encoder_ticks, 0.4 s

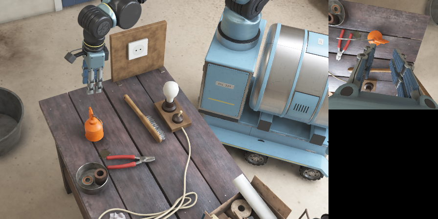R joints -62 35 108 -3 84 22, 662 725 232, 8 6 -99, 64 -77 0, 43. Camera 178 1655 1271, 16 -65 -75, -95 -30 6
1347,2446,3277,2015,3007,2296,43

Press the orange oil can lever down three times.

1330,2377,3263,2029,3041,2311,100
